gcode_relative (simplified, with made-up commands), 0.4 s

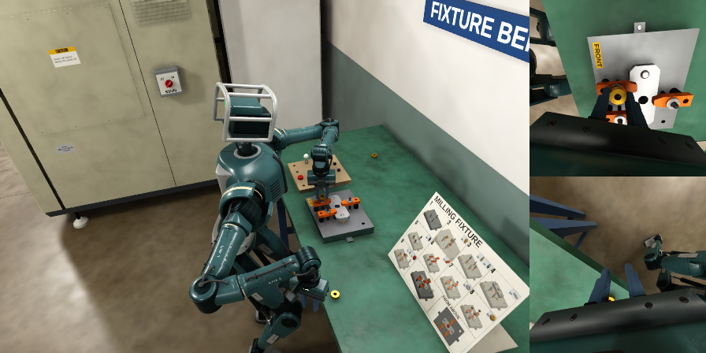R 271 -429 66, -1 0 -100, -95 32 1, 27. L 298 74 106, 1 0 -100, 100 4 1, 27. Base. Camera 344 -1155 1085, -18 80 -57, 98 15 -11

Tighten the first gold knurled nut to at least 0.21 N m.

T2 G91 G1 X-0.1 Y-0.9 Z-0.1 A-0.1 B-0.1 C-0.2 S42.2
